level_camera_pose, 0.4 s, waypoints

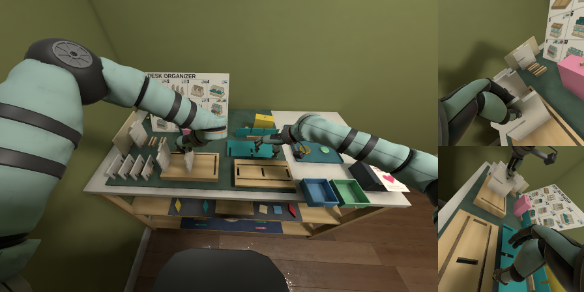R 186 469 368, 0 100 0, -85 0 53, 54, tips 12 6 104, 17 73 105, 3 73 105. L -125 440 363, -7 97 22, 100 7 -1, 3, tips 13 -31 105, 18 -46 106, 4 -47 106. Base. Camera 1380, 0 75 66, 100 1 0
R546617342500600500415500553054t500500500i500500500m500500500 L469610341493597522600507499003t500500500i500500500m500500500 B500500500

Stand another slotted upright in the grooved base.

Ri500499500 L469611341494597522600507499000t501485494i499511495m500506497
